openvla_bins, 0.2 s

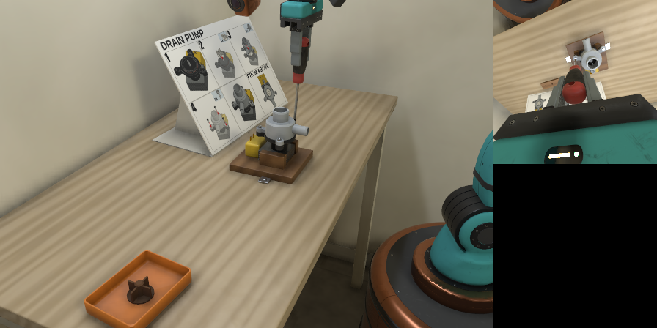R 117 -233 1013, 1 88 48, -51 42 -75, 32. Camera 526, 0 -88 -48

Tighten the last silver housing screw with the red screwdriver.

126 129 126 128 201 168 50
